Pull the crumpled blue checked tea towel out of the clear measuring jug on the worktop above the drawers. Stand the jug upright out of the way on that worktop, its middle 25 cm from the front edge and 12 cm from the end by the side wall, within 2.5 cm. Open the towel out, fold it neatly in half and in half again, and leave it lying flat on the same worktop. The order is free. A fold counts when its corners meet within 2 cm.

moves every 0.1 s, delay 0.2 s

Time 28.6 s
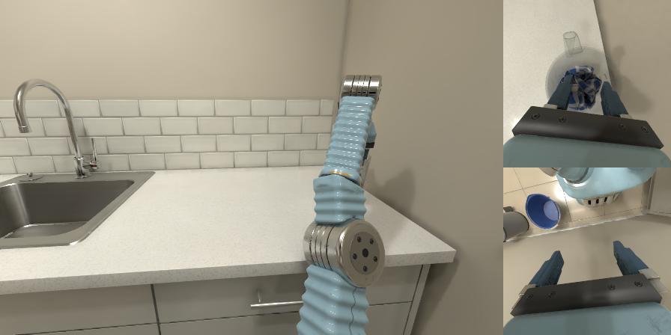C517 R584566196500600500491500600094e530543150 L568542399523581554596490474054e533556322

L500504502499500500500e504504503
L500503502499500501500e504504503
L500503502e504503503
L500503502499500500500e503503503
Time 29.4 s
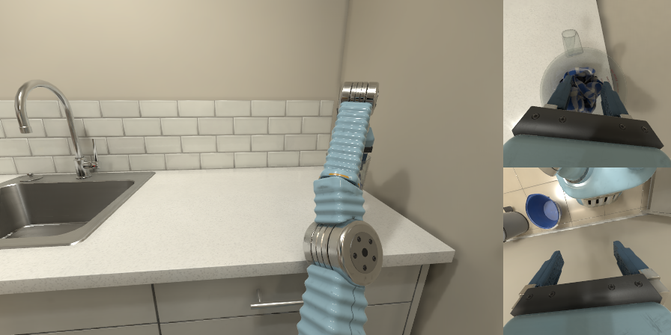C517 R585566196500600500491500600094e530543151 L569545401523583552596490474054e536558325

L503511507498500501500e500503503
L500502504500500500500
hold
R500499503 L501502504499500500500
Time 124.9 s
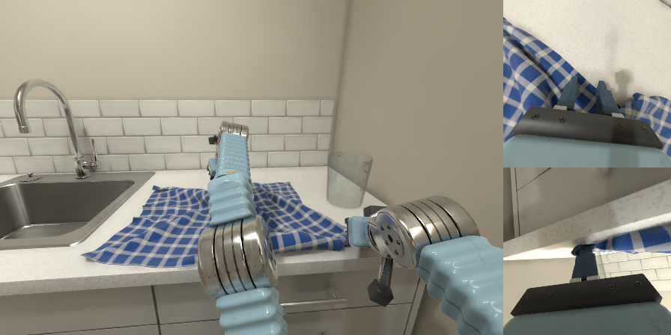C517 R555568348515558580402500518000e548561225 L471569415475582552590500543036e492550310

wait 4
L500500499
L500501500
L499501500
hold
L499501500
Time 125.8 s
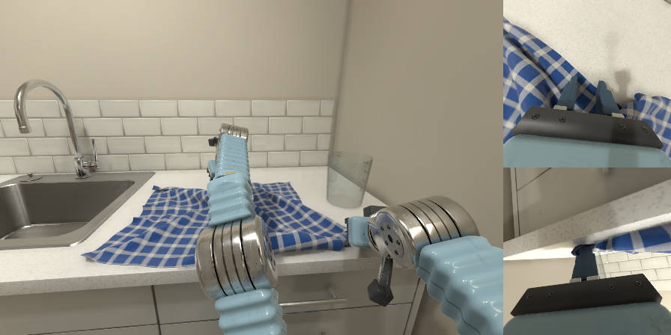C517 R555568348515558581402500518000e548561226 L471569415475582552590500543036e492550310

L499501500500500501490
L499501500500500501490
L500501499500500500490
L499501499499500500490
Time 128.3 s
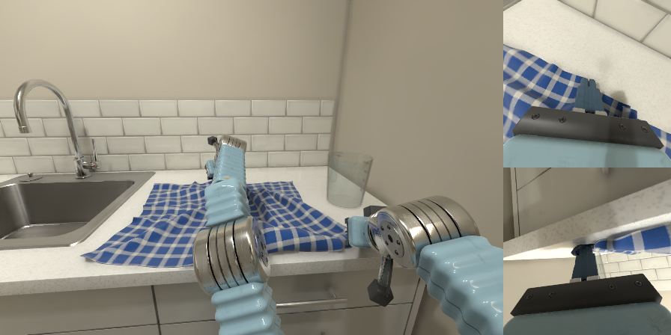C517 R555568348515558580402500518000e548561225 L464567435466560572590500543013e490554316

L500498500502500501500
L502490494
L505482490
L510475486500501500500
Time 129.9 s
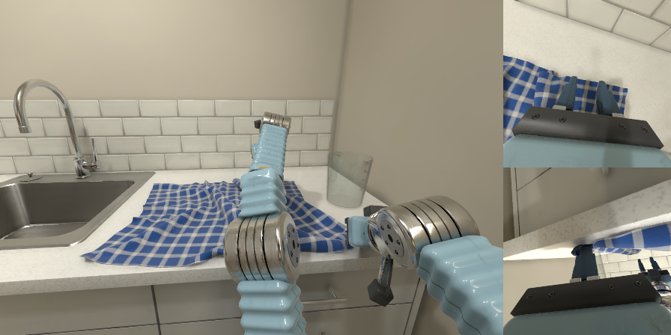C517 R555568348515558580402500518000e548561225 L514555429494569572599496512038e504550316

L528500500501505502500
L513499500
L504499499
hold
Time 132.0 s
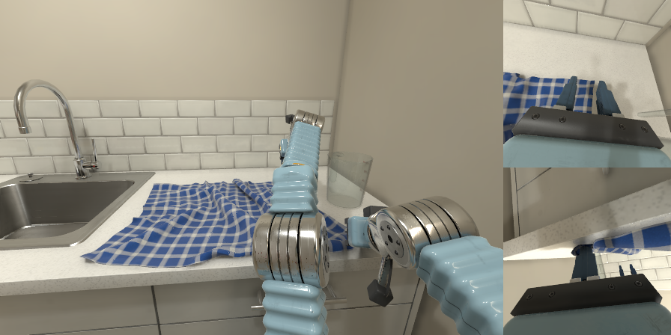C517 R555568348514558580402500518000e548561225 L531550428499562579600500501038e513548312

L504508506500501500500
L503510507500501500500e508502504
L501511508e505503505
L499511508499500500500e504503506
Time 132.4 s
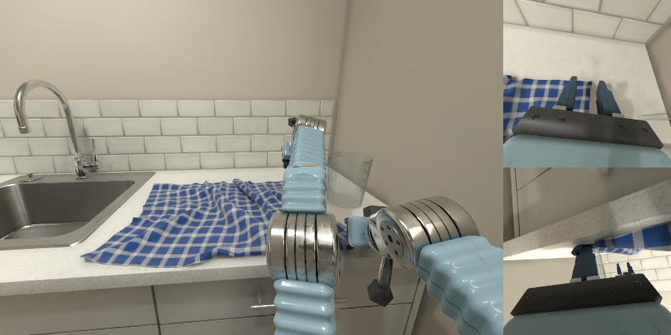C517 R555568348514558580402500518000e548561225 L533553430500562579600501500038e516548312

L499510507e504503506
L498509506
L498507504499500499500
L498505503
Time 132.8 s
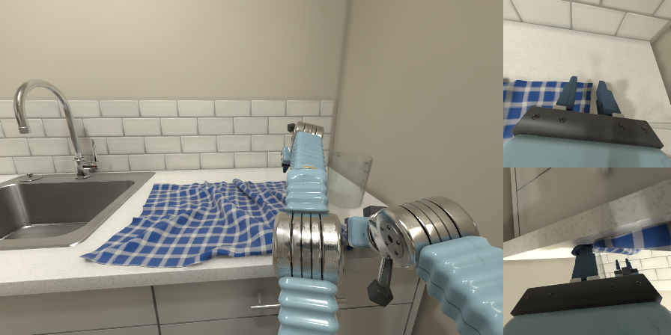C517 R555568348514558580402500518000e548561225 L533558434500562578600501500038e518549314

L498502501
hold
hold
hold
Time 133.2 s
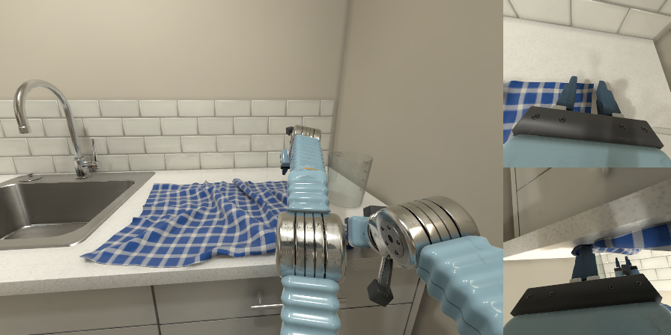C517 R555568348514558580402500518000e548561225 L533560435500563578600500500038e518550315

L503503502500501500496
L506508505500503500500
L508514507500504500500
L507516506501503500500
L505515503
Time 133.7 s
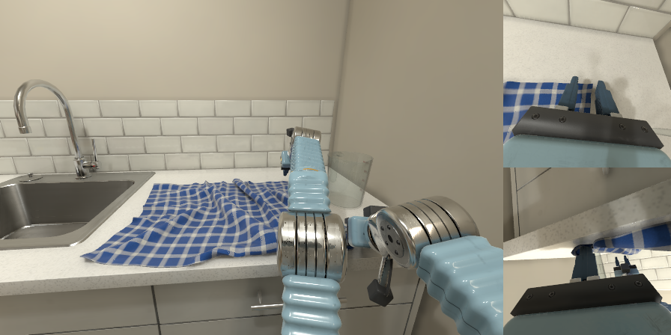C517 R555568348514558580402500518000e548561225 L534562436502563577600500497034e519550316

L501510500500501500500
hold
hold
hold
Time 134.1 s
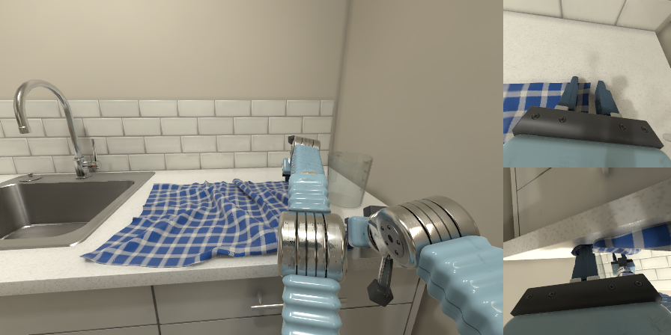C517 R555568348514558580402500518000e548561225 L536568438504563578600500495034e519550316

L500499499
hold
L500500500
L500500501
L500500502
L499501502
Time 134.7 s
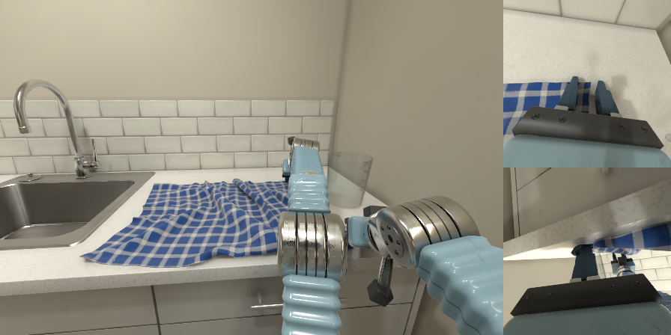C517 R555568348514558580402500518000e548561225 L536568438504563578600500495034e519550316

L499501501
L499501501500500500466
hold
hold
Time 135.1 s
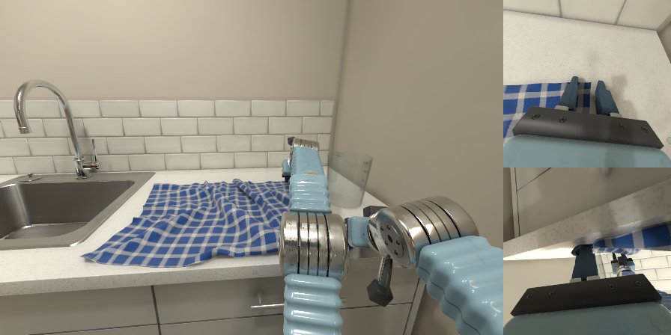C517 R555568348514557581402500518000e548561225 L536569439504563578600500495025e520551317

hold
L500502499
L500502500
hold
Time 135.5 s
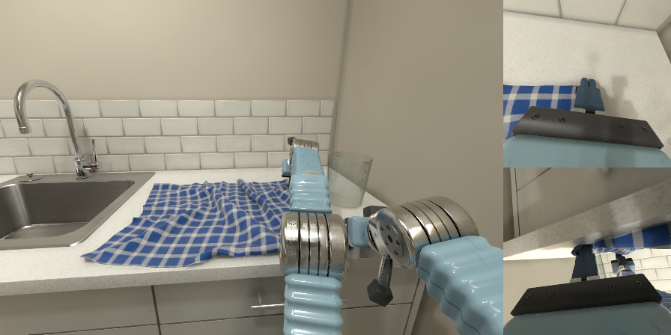C517 R555568348514557581402500518000e548561226 L536569439504562578600500495002e520551317

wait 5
L499498498498500498500
L498493494497500497500
L496483489497499494500
L495473485498497491500
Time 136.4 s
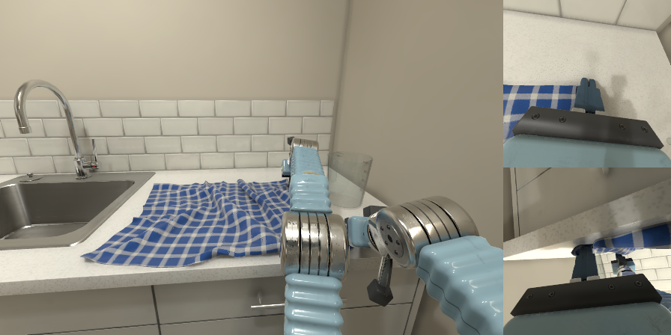C517 R555568348514558580402500518000e548561225 L536568439505564577600498495002e520551317

L495466484499494487500
L496464484500491486500
L496462484502489485500
L496463485503488484500
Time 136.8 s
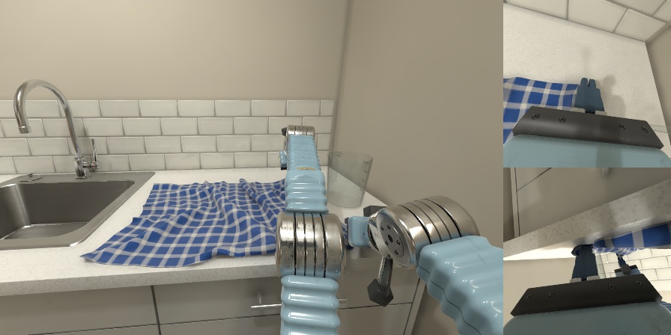C517 R555568348514558580402500518000e548561225 L534556433509564576598483503002e517550315

L495464485503487484500
L496467486502488484500
L498471486502488484500
L501476486501488483500
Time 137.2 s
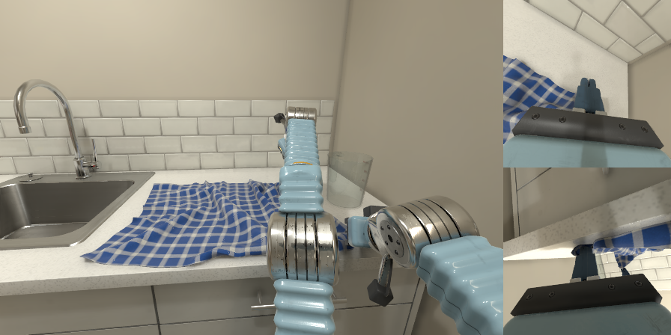C517 R555568348514558580402500518000e548561225 L533542427510559580590461518002e515548313

L502482486500489483500
L502485486499489483500
L502486485499489483500
L502486485499489482500
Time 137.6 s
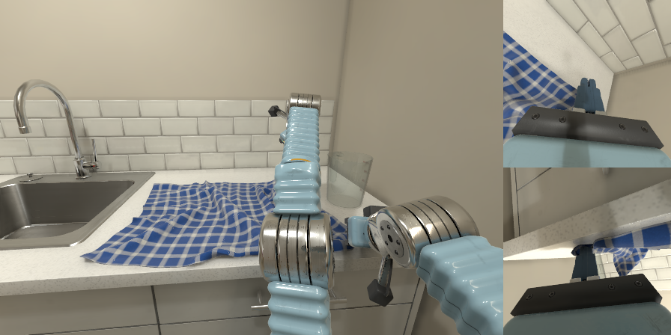C517 R555568348514558580402500518000e548561225 L533535422510557582575442531002e513547310

L503486485499490482500
L502486486499490483500
R501501498 L503486486499489483500
R501498495 L502486486499489482500
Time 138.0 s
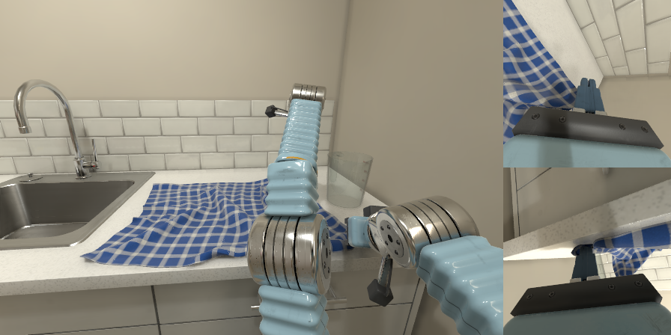C517 R555568348514558580402500518000e548561225 L534529417512555583553426542002e510546307

R502491489 L503486485499490482500
R503485481498501500500 L503486485499490482500
R506482470498503500500 L502487485498490483500
R509485461497504501500 L502488485497490483500
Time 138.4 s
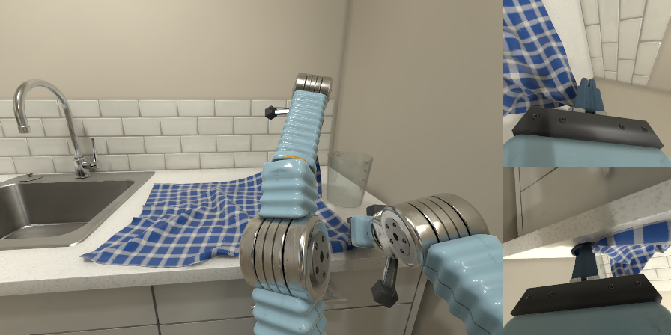C517 R556565344515559580402500518000e548559223 L536524411513554583527417549002e508545305

R512488454496505502500 L503491483496490483500
R514491450495506502500 L503495483495490483500
R514492448495507501500 L503497482494490483500
R514493447495507501500 L504498481494490483500
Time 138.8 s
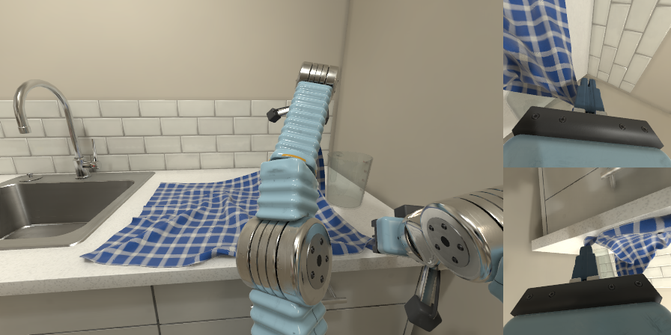C517 R560561327519563576403499525000e551551207 L537521405514555582499417555002e507545303

R514493448495506502500 L504499481494490484500
R515493447495506502500 L504499481493490484500
R515493447495506502500 L504498481493490484500
R514493447495507502500 L504498481492489484500
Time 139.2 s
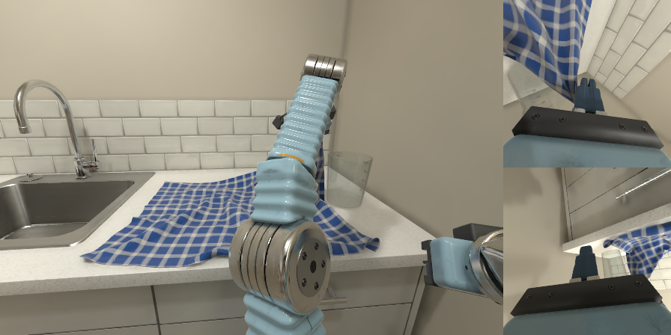C517 R566558307524567570406499534000e550545190 L539521398515559580472425560002e505544301

R514492448495507502500 L504499481492489484500
R514492448495506501500 L504499482493489485500
R514493448495506501500 L504498481493489485500
R514493449495506502500 L504498481492489485500
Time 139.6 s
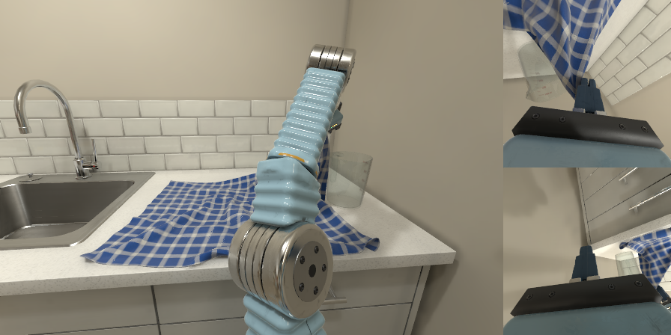C517 R572556286529572563409499542000e546542175 L541521391517563576448440561002e505544300

R512493457496506502500 L504500481492489485500
R509495467497504501500 L504502480491488486500
R505496480498502500500 L505506479490488487500
R502498489498501500500 L506511479489489488500
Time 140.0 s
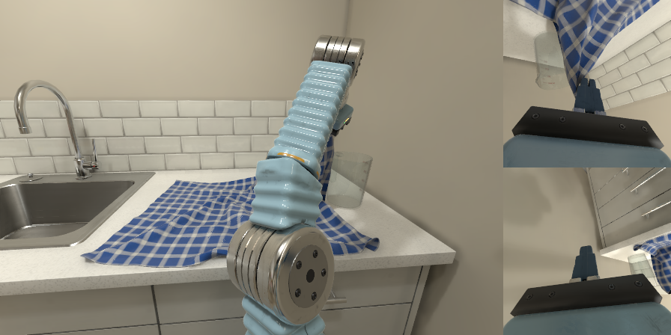C517 R577554269532575557413500549000e540542164 L543522383518568571428460557002e505543298

L507515478487489489500
R500498498 L508516477486489490500
L508517477486488491500
L507518477486488491500
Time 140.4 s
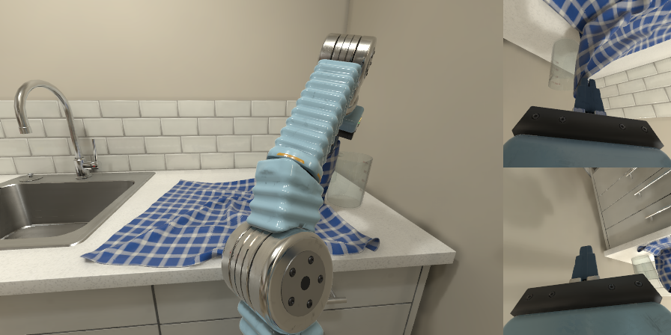C517 R578554266532577556413500550000e540542163 L546528375519576562415481549002e503543296

L507518477486488491500
L507518476486487492500
L508518476486487493500
L507518476486487494500
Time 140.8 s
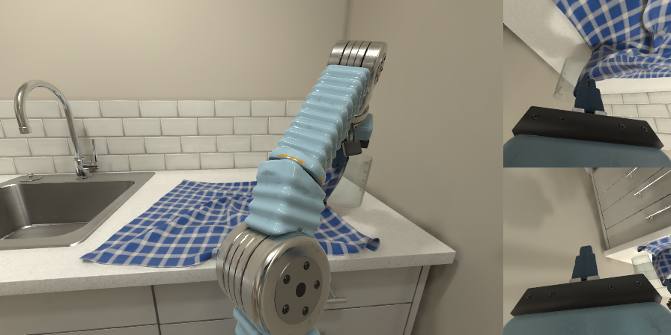C517 R578554266532577556413500550000e540542163 L549536366518585550406500534002e502542294

L507519477487486496500
L506520478489484499500
L506522480491483502500
L505524482494482504500
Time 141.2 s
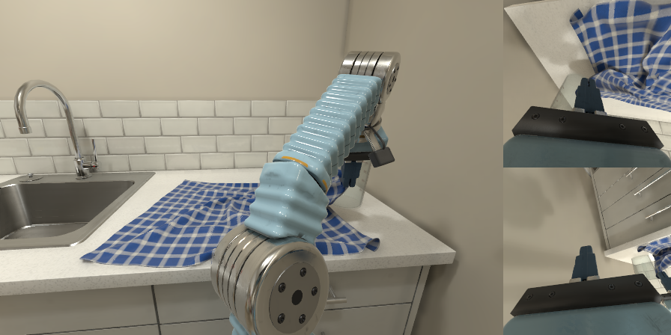C517 R578554266532577556413500550000e540542163 L552544357514591538401509514002e501542292

L504524484496482505500
L503521485498484505500
L502516488499487505500
L501511491499491503500
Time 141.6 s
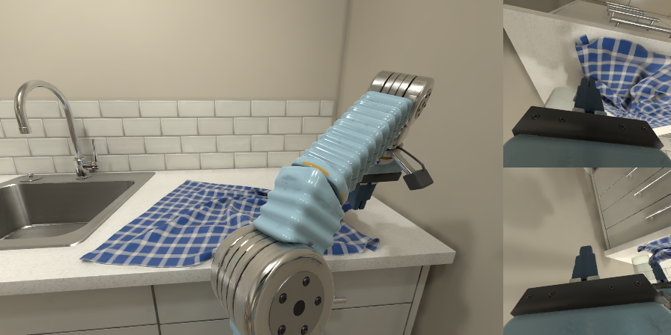C517 R578554266532577556413500550000e540542163 L554554351499594534401503489002e501542290

hold
L499500498500499500500
hold
hold
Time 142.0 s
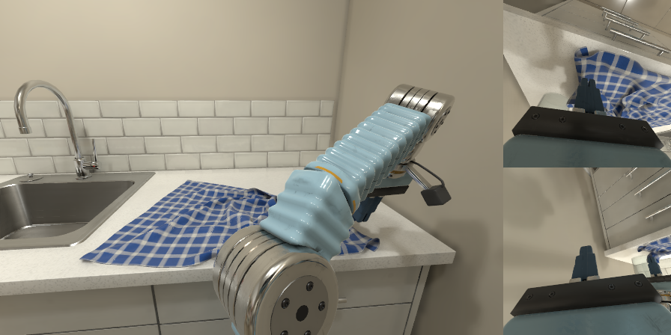C517 R578554266532577556413500550000e540542163 L554557349494594533402500481002e501541289

hold
hold
R498498498
R498497498
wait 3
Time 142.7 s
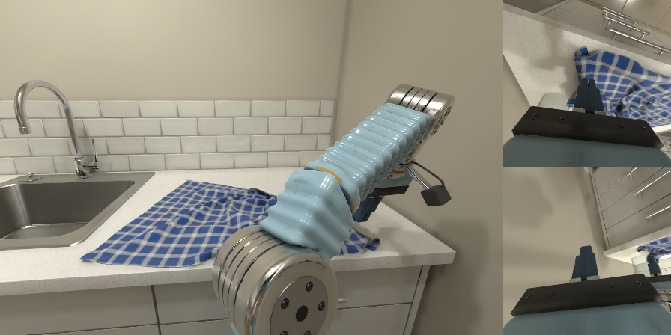C517 R578553266532577556413500550000e540542163 L554557349494594533402500481002e501541289

L499494502500500499500
L497489505501502497500
R498498500 L495481510502504494500
R497498503501500500536 L493474514504506492500
R492497514501498500500 L492469519505506491500
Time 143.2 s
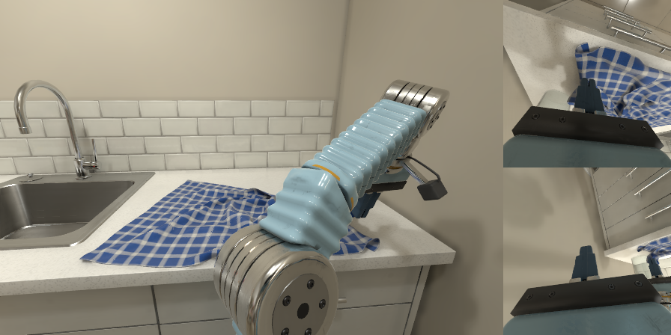C517 R578553266532577556413500550000e540542163 L554554351499594534401505484002e501542290

R487496526502495499500 L491466522507507490500
R480494539503492499500e516502525 L491467525509507492500
R475493547504491498500e517503532 L490469526512507495500
R473492552505490498500 L491472527514505498500
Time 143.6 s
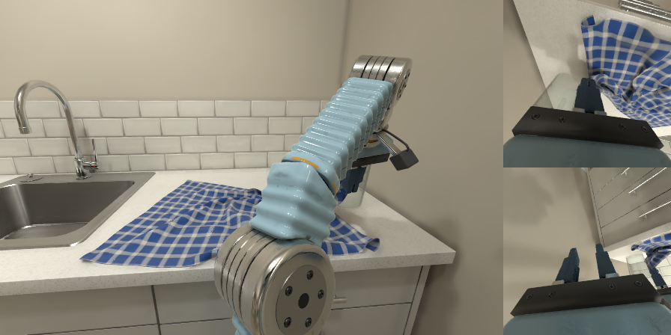C517 R573552276529575559410500544036e544542170 L551541360514590541402518495002e502542293

R472492553505490498500 L491473527515505499500
R473492553505490498500 L491475527515504501500
R473493554506490498500 L491475527516504502500
R475497553506491499500 L491476527516503502500
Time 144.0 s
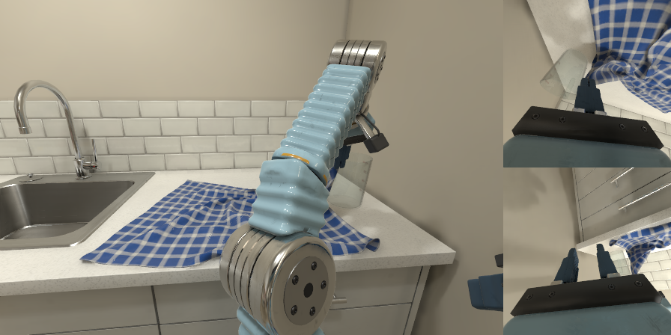C517 R562550297522571567405500532036e548544187 L547531372519580556402519505002e504542295

R477502553506492499500 L490475526516504503500
R480509553506494498500 L491476526516504504500
R482514553506495498500 L491476525516503504500
R484516551506495499500 L492477522514502504500
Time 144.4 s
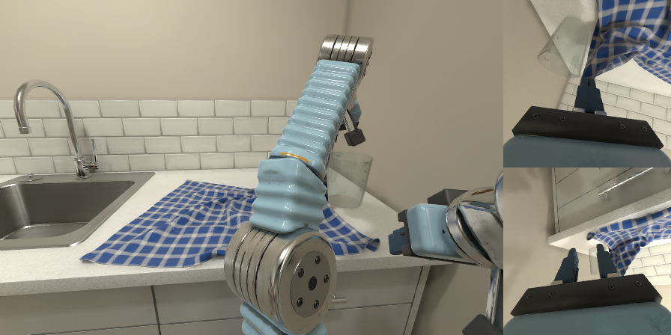C517 R553551319516566574402500521036e548549205 L544522383519568571402513514002e505543296

R486516547506496499500 L492480519512502503500
R490512535505497499500 L495485513509502503500
R493507523504498499500 L495489508507501502500
R497502511 L498493503
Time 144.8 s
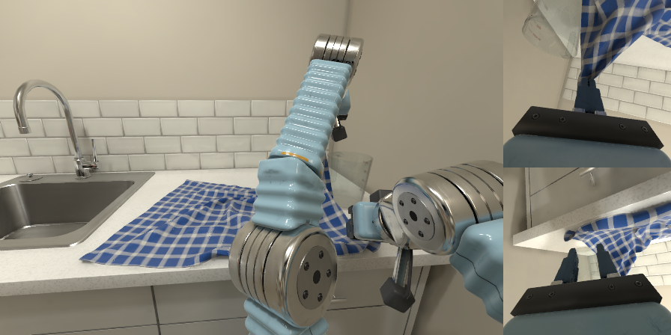C517 R548558338512561579401500515036e545556219 L541515391519556581402505519002e506543298

hold
hold
hold
hold
hold
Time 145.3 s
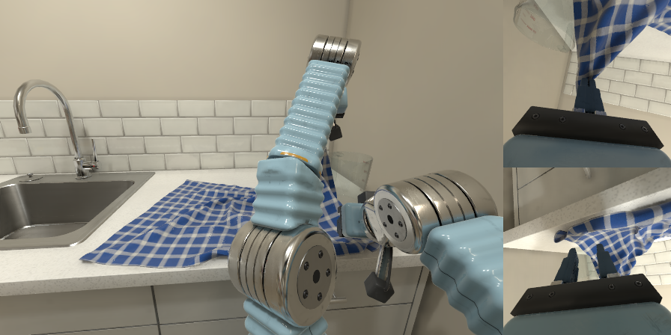C517 R547559341512559580401500515036e545557221 L541514392518554582402504519002e505543298

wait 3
R500504499
R501509499
R502515499
R502518498 L499498499
R500516498
